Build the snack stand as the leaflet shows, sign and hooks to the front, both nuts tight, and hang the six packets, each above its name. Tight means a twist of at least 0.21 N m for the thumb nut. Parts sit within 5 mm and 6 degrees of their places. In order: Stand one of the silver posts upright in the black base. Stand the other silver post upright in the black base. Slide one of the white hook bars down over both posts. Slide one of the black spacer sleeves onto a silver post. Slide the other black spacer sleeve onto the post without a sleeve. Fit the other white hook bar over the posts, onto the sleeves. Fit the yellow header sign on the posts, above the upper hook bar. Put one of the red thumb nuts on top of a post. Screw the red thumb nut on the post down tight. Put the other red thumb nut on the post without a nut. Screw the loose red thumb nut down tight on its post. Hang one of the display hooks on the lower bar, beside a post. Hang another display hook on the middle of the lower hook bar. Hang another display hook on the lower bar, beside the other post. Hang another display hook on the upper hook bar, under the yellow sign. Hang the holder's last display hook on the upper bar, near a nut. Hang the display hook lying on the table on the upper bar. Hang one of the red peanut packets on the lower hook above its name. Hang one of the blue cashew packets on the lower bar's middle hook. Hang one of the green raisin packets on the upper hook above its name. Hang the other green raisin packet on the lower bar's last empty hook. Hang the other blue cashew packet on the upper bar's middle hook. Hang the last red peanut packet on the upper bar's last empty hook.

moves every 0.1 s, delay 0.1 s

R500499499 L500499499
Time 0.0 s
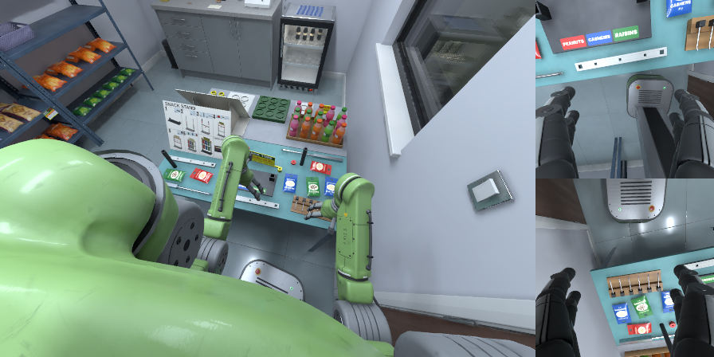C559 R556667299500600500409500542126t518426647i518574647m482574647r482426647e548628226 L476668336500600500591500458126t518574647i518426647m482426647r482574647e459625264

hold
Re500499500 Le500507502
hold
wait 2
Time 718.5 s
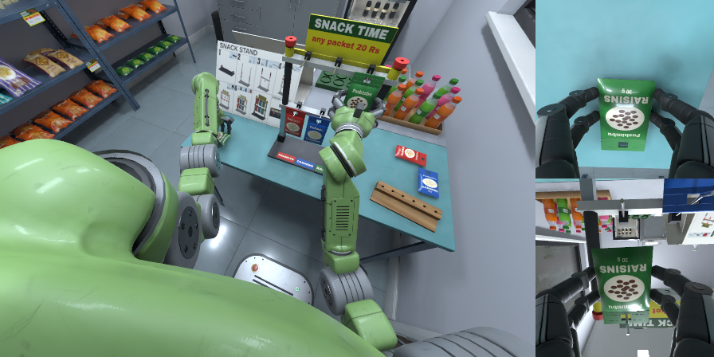C559 R564581356544514589410501544070t519456646i518542646m482542646r482457646e545626244 L446657401500600500458500409070t518545647i518459646m482458646r482544647e453603324

R503500503503500498500
R502500503503500499500
R502500503503500499500
R502500502
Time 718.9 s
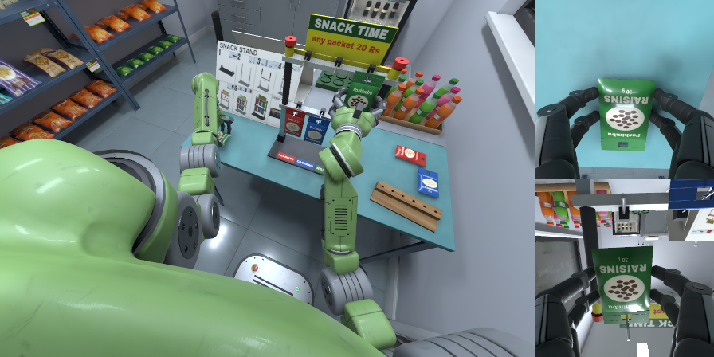C559 R566581358544509589410501544070t519456646i518542646m482542646r482457646e545627244 L446657401500600500458500409070t518545647i518459646m482458646r482544647e453603324

hold
R501499499
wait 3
Rt500505500m500492499r500509499
Rt500502500i500496500m500496500r500504500
Rt500499500i500501500m500501500r500500501
Rr500499500
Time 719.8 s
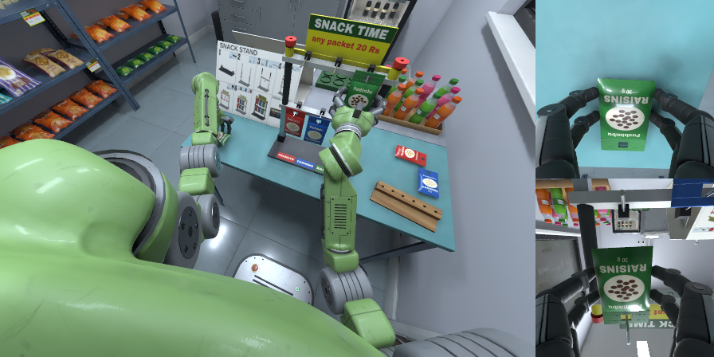C559 R566581359544507589410501544070t519455646i518542646m482543646r482456646e545627245 L446657401500600500458500409070t518545647i518459646m482458646r482544647e453603324

Rt500498500i500502500m500502500r500499500
Rt500498500i500502500m500502500r500498500
Rt500497500i500503500m500503500r500497500
Rt500492500i500510500m500509500r500492500
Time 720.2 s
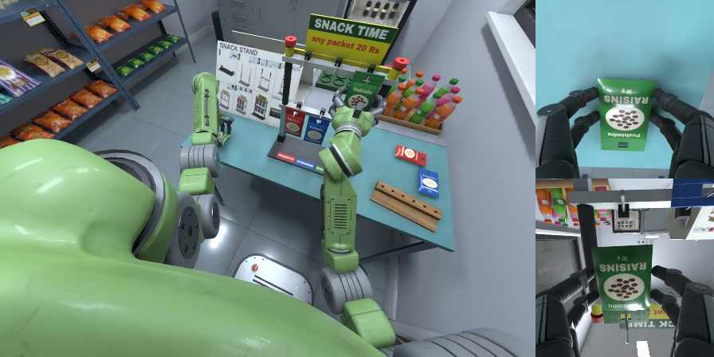C559 R566581359544507589410501544075t519453646i518544646m482545646r482455647e545627245 L446657401500600500458500409070t518545647i518459646m482458646r482544647e453603324

Ri500510500m500510500r500491500
Ri500508500
hold
Rm500501500
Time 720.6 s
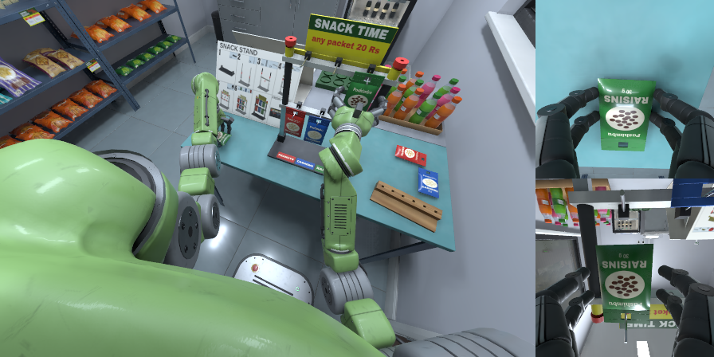C559 R566581359544507589410501544092t519446646i518553646m482554647r482446647e545627245 L446657401500600500458500409070t518545647i518459646m482458646r482544647e453603324

hold
hold
hold
hold
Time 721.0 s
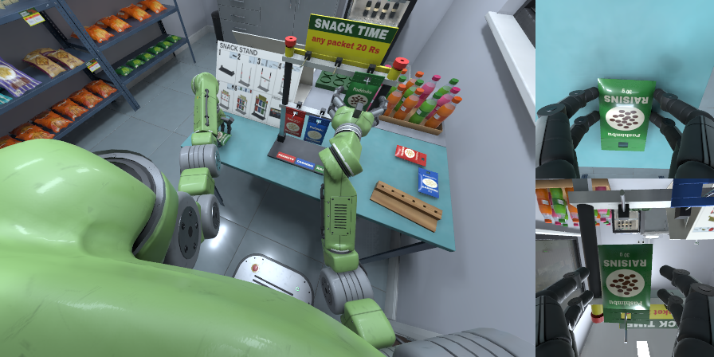C559 R566581359544507589410501544093t519445646i518555646m482555647r482445647e545627245 L446657401500600500458500409070t518545647i518459646m482458646r482544647e453603324

hold
hold
hold
hold
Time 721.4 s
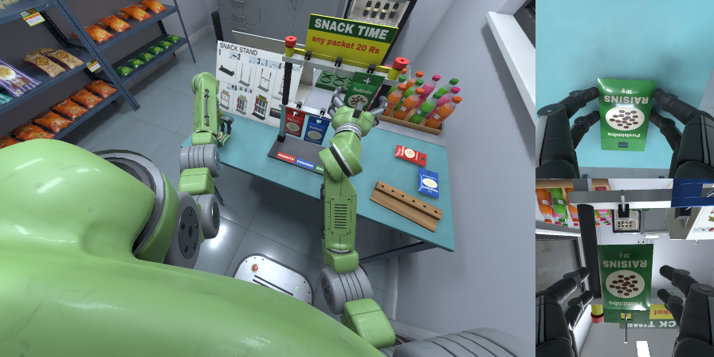C559 R566581359544507589410501544093t519445646i518555646m482555647r482445647e545627245 L446657401500600500458500409070t518545647i518459646m482458646r482544647e453603324

hold
hold
hold
hold
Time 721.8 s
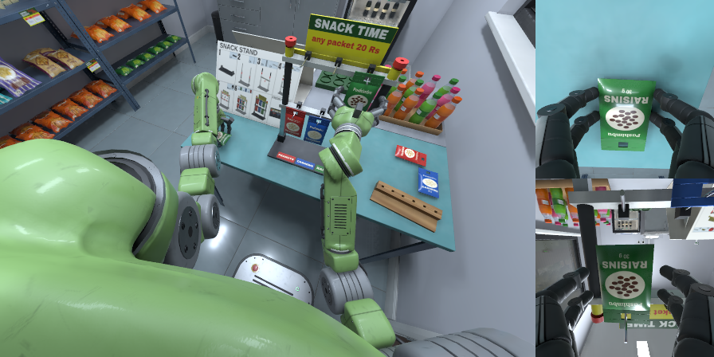C559 R566581359544507589410501544093t519445646i518555646m482555647r482445647e545627245 L446657401500600500458500409070t518545647i518459646m482458646r482544647e453603324

hold
hold
hold
hold
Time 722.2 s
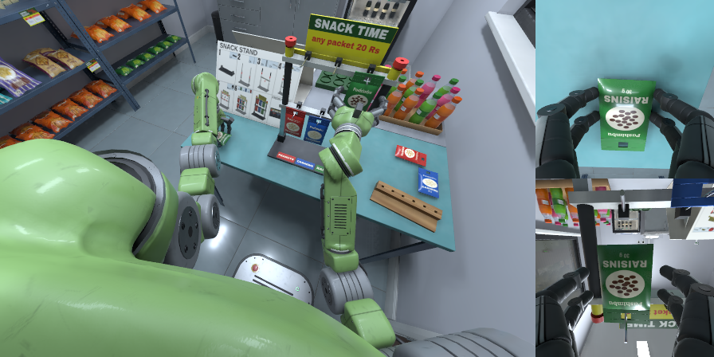C559 R566581359544507589410501544093t519445646i518555646m482555647r482445647e545627245 L446657401500600500458500409070t518545647i518459646m482458646r482544647e453603324

R497500489
R495501479
R497503470498500501500
R502505467495500503500
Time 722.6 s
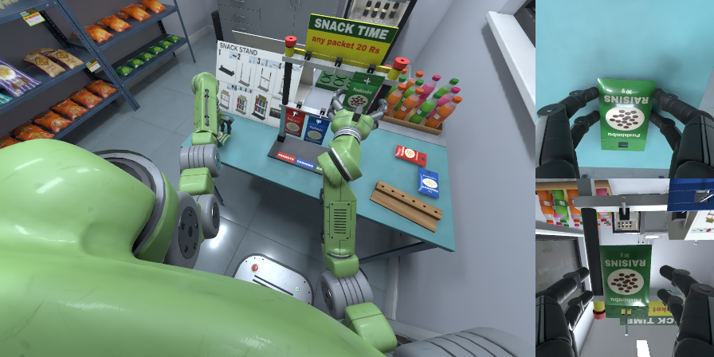C559 R565582355544508589410501544093t519445646i518555646m482555647r482445647e545628241 L446657400500600500458500409070t518545647i518459646m482458646r482544647e453603324

R512511467491499504500
R522516470489499505500
R529518473487500506500
R532518474486500507500
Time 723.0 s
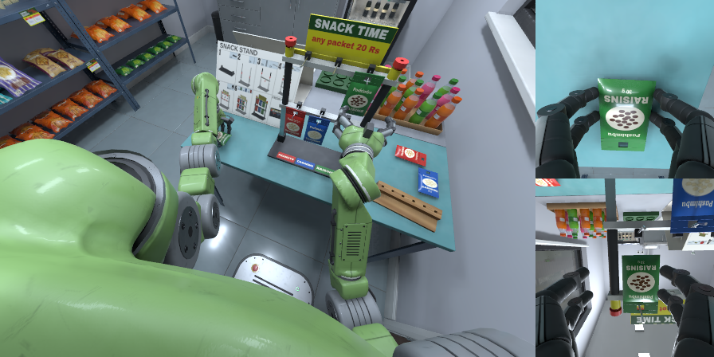C559 R569587342542520588410501543093t519445646i518555646m482555647r482445647e547628231 L446657401500600500458500409070t518545647i518459646m482458646r482544647e453603324

R533518475485500507500
R533518476485500507500
R535519480485500507500
R537520484485500507500
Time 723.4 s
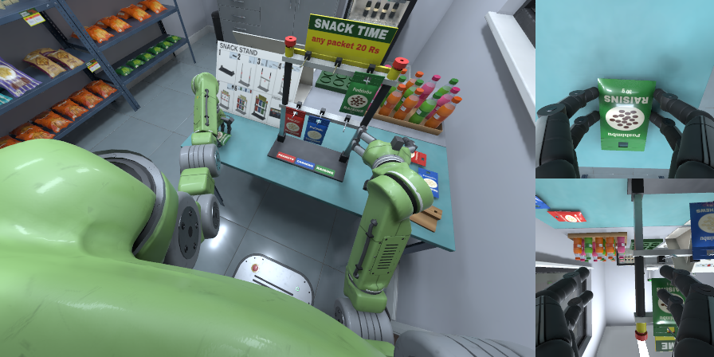C559 R582595331539542582410500543093t519445646i518555646m482555647r482445647e549625227 L446657401500600500458500409070t518545647i518459646m482458646r482544647e453603324

R539520488485500506500
R540520492485500506500
R541521494486500506500
R542521495486500506500
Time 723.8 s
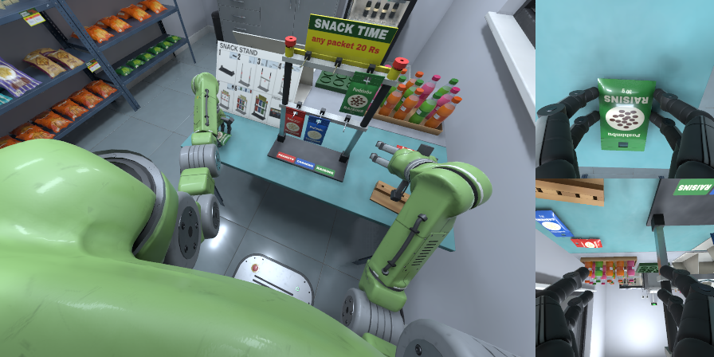C559 R597605326533562571409500542093t519445646i518555646m482555647r482445647e553620231 L446657401500600500458500409070t518545647i518459646m482458646r482544647e453603324

R542522496486501506500
R542522497486501506500
R542523497486500506500
R542523497486500506500e529487524
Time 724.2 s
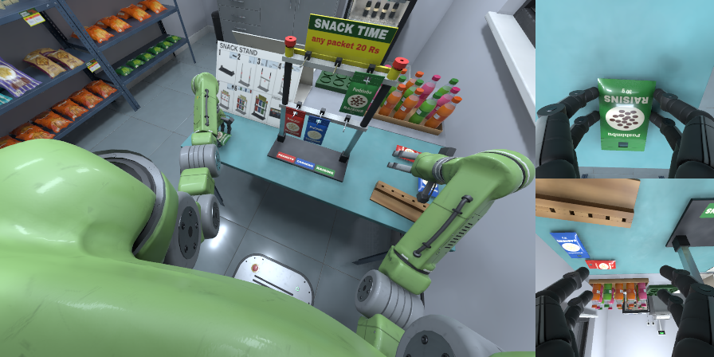C559 R615615324526578557409500542093t519445646i518555646m482555647r482445647e562614239 L446657401500600500458500409070t518545647i518459646m482458646r482544647e453603324

R540524498486501505500
R539523500486501505500
R539523502485501506500
R539524505485500506500
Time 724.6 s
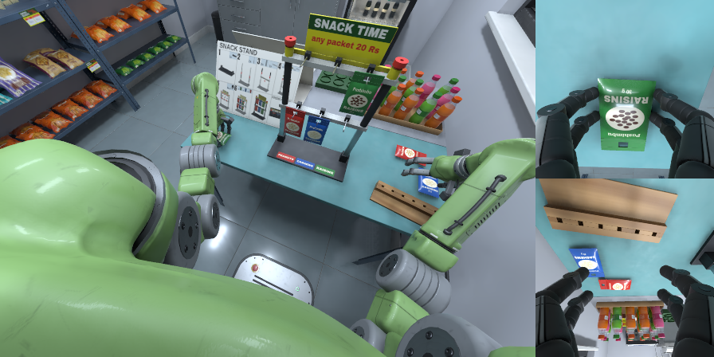C559 R632626322518590540409500542093t519445646i518555646m482555647r482445647e574607248 L446657401500600500458500409070t518545647i518459646m482458646r482544647e453603324

R539524508485500506500
R538524509485501505500
R536524510485501505500
R533525511487501504500
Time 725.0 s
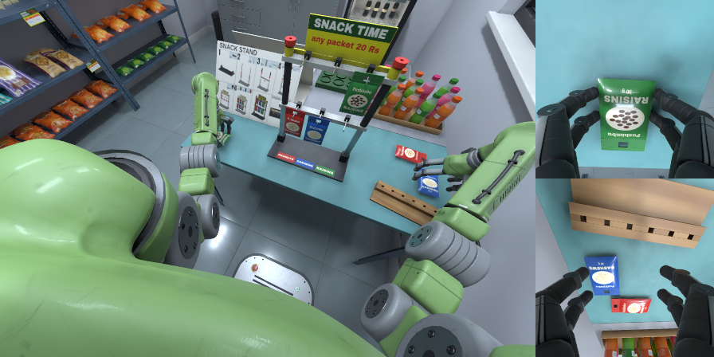C559 R648636324507598518409499542093t519445646i518555646m482555647r482445647e590596261 L446657401500600500458500409070t518545647i518459646m482458646r482544647e453603324

R526524511490501503500
R519524508493500501500
R512520505496500500500
R507516503498500499500
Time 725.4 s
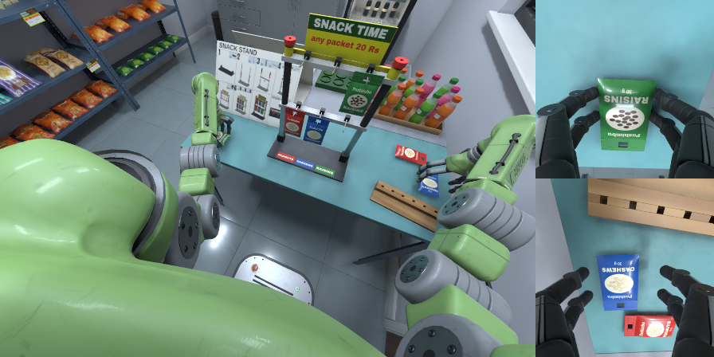C559 R659647327499600502410499543093t519445646i518555646m482555647r482445647e603584272 L446657400500600500458500409070t518545647i518459646m482458646r482544647e453603323

R502509501
R500503500
R499500500
hold
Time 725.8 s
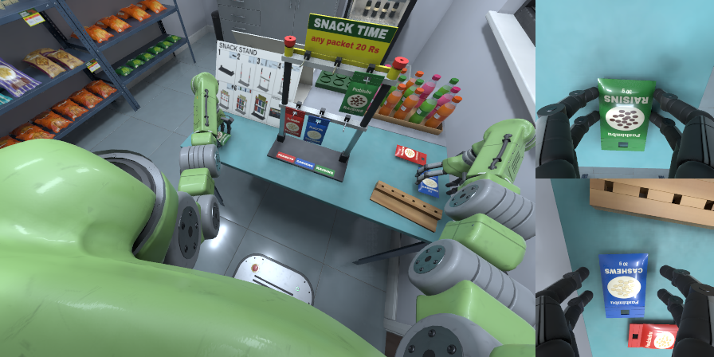C559 R662651328500600500410500543093t519445646i518555646m482555647r482445647e606582274 L446657400500600500458500409070t518545647i518459646m482458646r482544647e453603323

hold
R499501498
R499503498
R499505497
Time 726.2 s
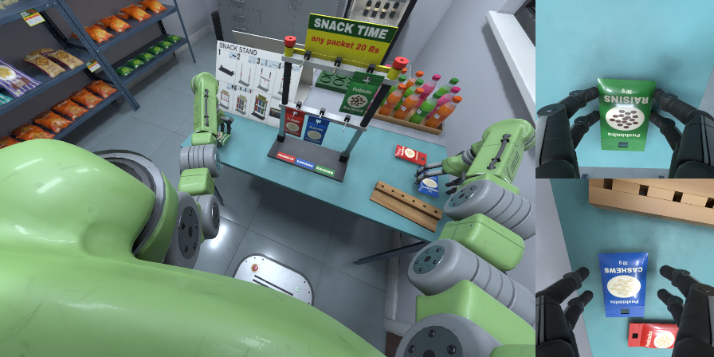C559 R662652328500600500410500543093t519445646i518555646m482555647r482445647e605583275 L446657400500600500458500409070t518545647i518459646m482458646r482544647e453603323

R500505497
R499506497
R499505498
R499505498
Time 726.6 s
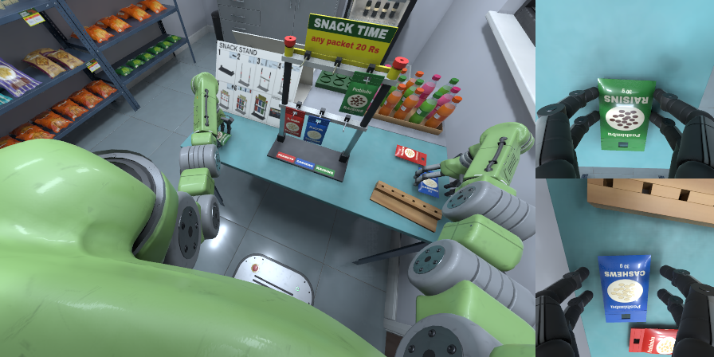C559 R662654328500600500410500543093t519445646i518555646m482555647r482445647e606584274 L446657400500600500458500409070t518545647i518459646m482458646r482544647e453603323

R500504499
R499504499
R499503499
hold
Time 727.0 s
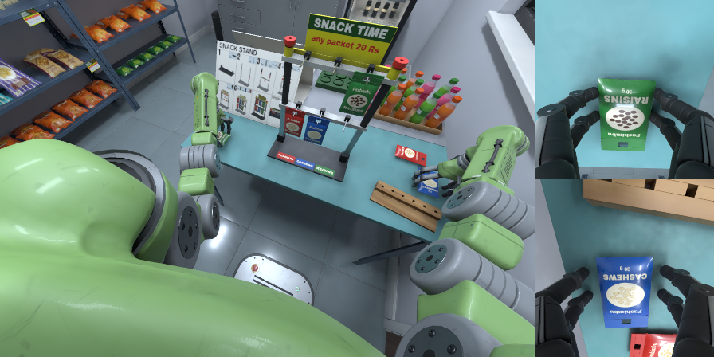C559 R662657328500600500410500543093t519445646i518555646m482555647r482445647e606584275 L446657400500600500458500409070t518545647i518459646m482458646r482544647e453603323

hold
hold
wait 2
R498499498
R496498498
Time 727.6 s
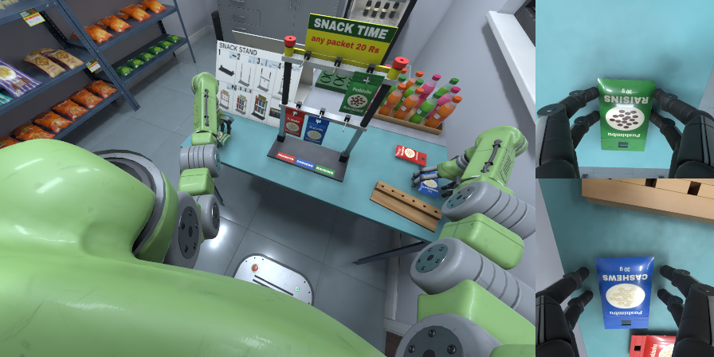C559 R662657328500600500410500543093t519445646i518555646m482555647r482445647e606584275 L446657400500600500458500409070t518545647i518459646m482458646r482544647e453603323

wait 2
R499499498
hold
Rt500504500i500497500m500497500r500502500
Rt500506500i500495500m500495500r500504500
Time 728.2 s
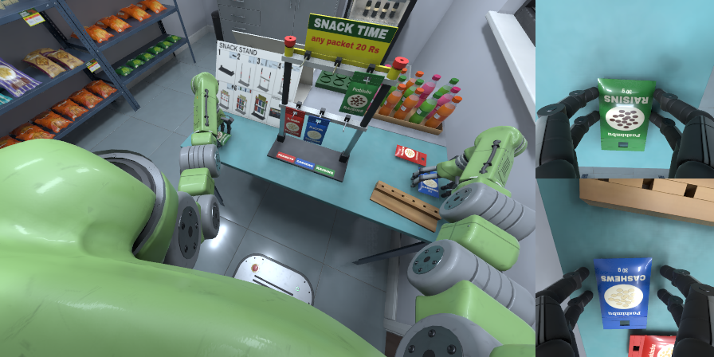C559 R661657328500600500410500543093t519445646i518555646m482555647r482445647e605585274 L446657400500600500458500409070t518545647i518459646m482458646r482544647e453603323

Ri500495500m500495500r500504500
Ri500495500m500495500r500504500
Ri500495500m500495500r500504500
Ri500495500m500495500r500505500
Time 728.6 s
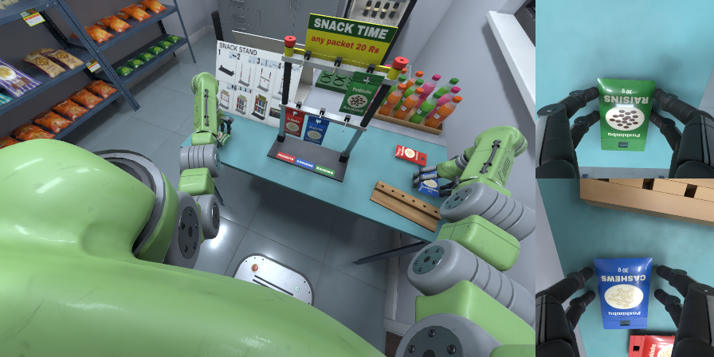C559 R661657328500600500410500543083t519451646i518550646m482550647r482449647e605585274 L446657400500600500458500409070t518545647i518459646m482458646r482544647e453603323

Rt500502500i500495500m500495500r500505500
Rt500503500i500495500m500495500r500505500
Rt500504500i500495500m500495500r500505500
Rt500503500i500495500m500495500r500505500
